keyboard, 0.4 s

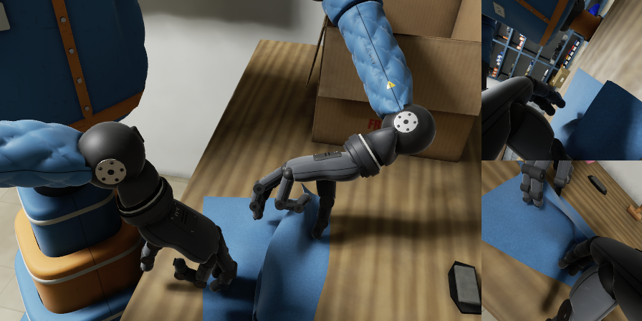R -78 524 411, -22 97 2, 97 22 -7, 81, tips 17 -2 124, 28 95 125, 6 95 125, -13 40 66. L 76 528 512, -33 88 -35, 94 26 -23, 80, tips 17 2 124, 28 -95 124, 6 -95 124, -13 -40 67. Camera 560, 0 63 78, 100 0 0

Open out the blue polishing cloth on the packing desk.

R> f8 L> f6
